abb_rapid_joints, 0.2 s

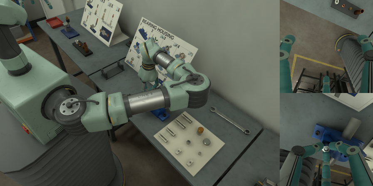R joints 98 44 -99 117 -118 102 -30, 436 -195 96, -1 0 -100, -34 -94 0, 14, tips 0 -15 146, 13 7 146, -12 7 146. L joints 155 70 -132 81 -135 148 -104, 379 555 324, 0 0 -100, 65 -76 0, 142, tips 0 82 147, 71 -41 147, -71 -41 147. Torso joints 357. Base. Camera -93 -565 792, 52 41 -75, 62 -78 0
T_ROB_R: MoveAbsJ [97.9,44.5,-99.0,117.2,-117.8,101.6,-29.7], vmax, fine, tool0;
T_ROB_R: g_MoveTo 13.6;
T_ROB_R: Set_thumb [0.0,-15.5,146.3];
T_ROB_R: Set_index [13.2,7.2,145.9];
T_ROB_R: Set_middle [-12.3,6.5,145.7];
T_ROB_L: MoveAbsJ [154.8,70.3,-132.1,81.1,-134.7,148.3,-103.5], vmax, fine, tool0;
T_ROB_L: g_MoveTo 142.1;
T_ROB_L: Set_thumb [0.0,82.0,146.6];
T_ROB_L: Set_index [71.1,-41.0,146.5];
T_ROB_L: Set_middle [-71.1,-41.0,146.5];
Set_torso [357.4];
Set_base [0.0,0.0,0.0];

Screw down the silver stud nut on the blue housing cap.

T_ROB_R: MoveAbsJ [94.3,44.8,-94.1,117.0,-121.1,105.9,4.9], vmax, fine, tool0;
T_ROB_R: g_MoveTo 0.0;
T_ROB_R: Set_thumb [0.0,-10.7,144.4];
T_ROB_R: Set_index [7.7,5.6,143.4];
T_ROB_R: Set_middle [-8.5,4.2,143.9];
Set_base [-0.1,0.0,0.0];
